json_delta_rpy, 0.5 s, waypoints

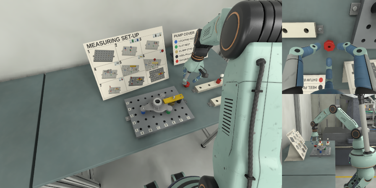R 482 -236 57, 0 1 -100, 48 87 1, 48, tips 0 -32 147, 27 16 146, -28 16 146. Base. Head -18 52. Camera 45 187 624, 59 -19 -79, -31 -95 0

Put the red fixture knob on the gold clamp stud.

{"arm": {"position": {"x": -0.9, "y": 1.2, "z": -31.7}, "rotation": {"roll": -0.1, "pitch": -0.2, "yaw": -0.1}, "thumb": {"thumb_x": 0.0, "thumb_y": -0.6, "thumb_z": 0.5}, "index": {"index_x": 0.3, "index_y": 0.1, "index_z": 0.1}, "middle": {"middle_x": -0.1, "middle_y": 0.1, "middle_z": 0.0}}, "base": {"forward": -0.2, "left": 0.0, "turn_left": 0.0}, "head": {"pan": 0.1, "tilt": 0.0}}
